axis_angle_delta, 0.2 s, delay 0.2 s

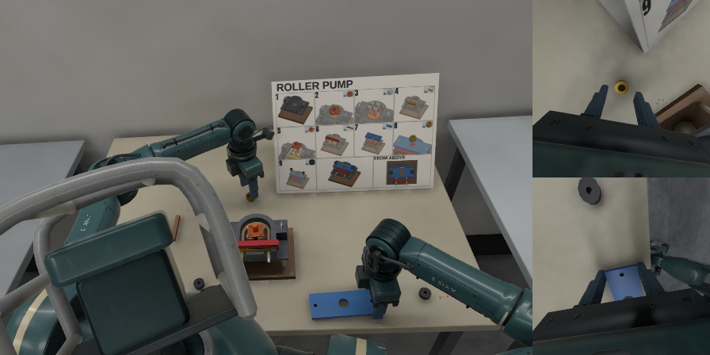R 340 -242 19, 0 1 -100, -95 -31 0, 56. L 573 109 47, 0 0 -100, -70 -72 0, 46. Base. Camera -113 -195 814, 67 25 -70, 27 -96 -7

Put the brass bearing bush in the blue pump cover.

right position: 0.5 1.5 8.4; rotation: -0.10 -0.45 -0.89 0.1; gripper: 4.6
left position: 0.1 -0.1 -2.6; rotation: 0.50 0.86 0.06 0.2; gripper: 0.6
base: 0.0 0.0 0.0
